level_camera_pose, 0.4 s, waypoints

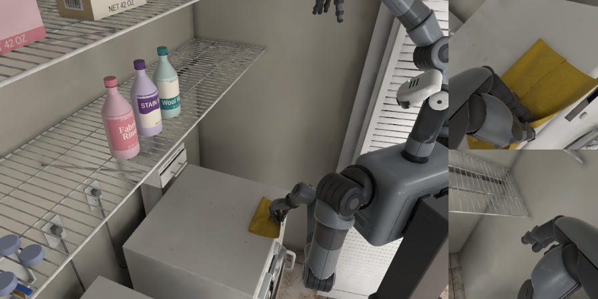R 350 263 1144, 0 100 0, -38 0 92, 96, tips 17 -13 122, 29 106 124, 6 107 125, -18 107 121. L 255 1084 993, 10 99 -6, 85 -12 -51, 0, tips 16 -38 125, 24 -51 125, 6 -50 126, -13 -47 121. Camera 1955, 0 58 81, 100 -1 0
R587566536500600500462500592096t500500500i500500500m500500500r500500500 L564771498510599494585488449000t500500500i500500500m500500500r500500500

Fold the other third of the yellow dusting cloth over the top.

L560770500531592478575462446000t502483494i499509497m500505497
